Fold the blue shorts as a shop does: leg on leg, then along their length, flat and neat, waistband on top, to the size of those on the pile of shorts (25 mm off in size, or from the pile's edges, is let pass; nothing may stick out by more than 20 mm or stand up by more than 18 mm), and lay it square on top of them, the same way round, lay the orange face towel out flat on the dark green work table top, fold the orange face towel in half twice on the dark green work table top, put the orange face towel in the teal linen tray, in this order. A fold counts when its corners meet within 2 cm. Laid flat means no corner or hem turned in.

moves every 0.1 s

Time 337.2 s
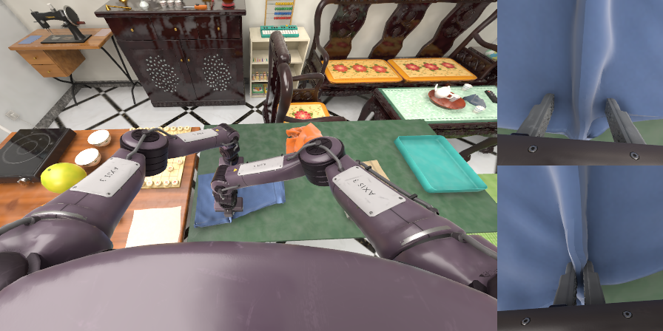C558 R482689306500600501600500501008e544580303 L482689356500600500400500499062e441579309 E502558

hold
L499504498500500501494
hold
L499504498500500500493
hold
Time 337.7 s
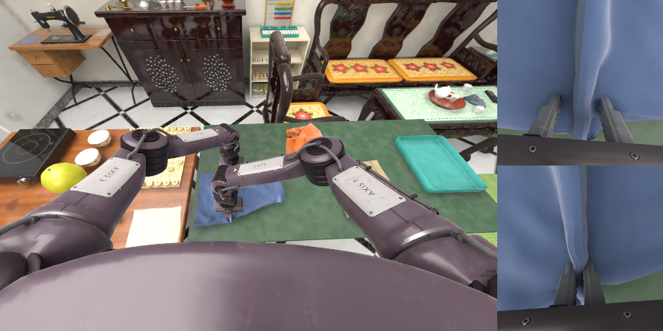C558 R482689306500600501600500501008e544580303 L482689356500600501400500499046e441579309 E502558

L499504498500500500494
hold
L499504498500500501494
hold
L499504498500500500493
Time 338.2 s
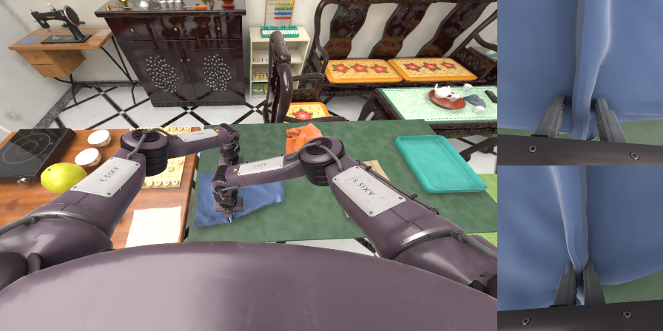C558 R482689306500600501600500501008e544580303 L482689356500600501400500499036e441579309 E502558

hold
L499504498500500500494
hold
L500504498500500501493
hold
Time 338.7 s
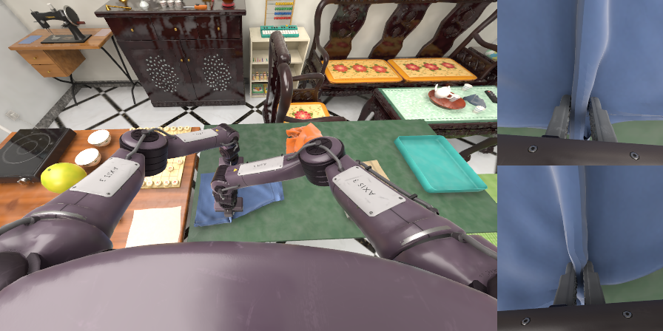C558 R482689306500600501600500501008e544579303 L482689356500600501400500499022e441579309 E502558

L500504498500500500492
hold
L500504498499500500494
hold
L501504498500500500493
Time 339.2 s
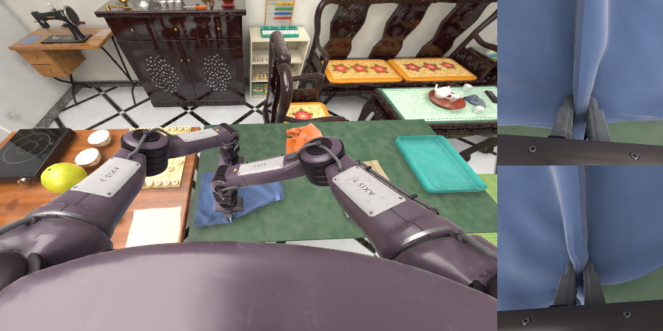C558 R482689307500600501600500501008e544579303 L482689356499600500400499498014e442579309 E502558

hold
L501504498500500500494
L501504498500500500494
L502504498500500500495
L501504498500500499495
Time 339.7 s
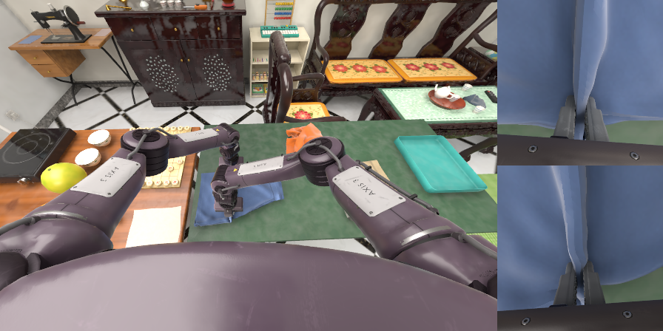C558 R482689307500600501600500501008e544579303 L482689356499600501400499498010e441579309 E502558

L501504498500501499495
hold
hold
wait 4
R502499498 L501500497
R502494498 L501495497
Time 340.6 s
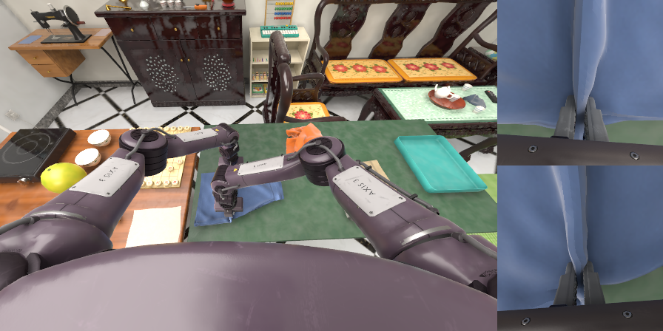C558 R482688306500600500600500501008e545579303 L482688356500600501400500499009e440578309 E502558

R501487499e500490504 L501488498
R500481499 L500482498
R500479498 L500478498
R501479498 L500477498
R502480499 L500479499
